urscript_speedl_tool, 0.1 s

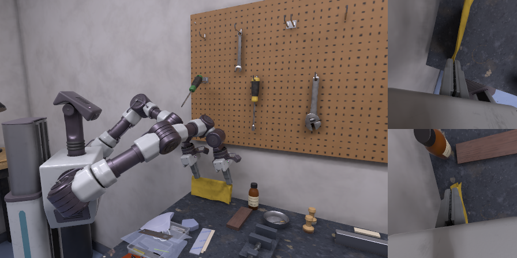R 160 423 981, 29 96 0, -44 14 -89, 2. L 17 421 1049, 29 96 1, -43 14 -89, 2. Camera 521, 0 17 99, 100 1 0

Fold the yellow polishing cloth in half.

speedl(in_tool([-0.002, 0.004, -0.006, 0.00, 0.00, 0.00]), a=5) # right
rq_move(250) # right
speedl(in_tool([-0.001, 0.001, 0.000, 0.00, 0.00, 0.00]), a=5) # left
rq_move(251) # left
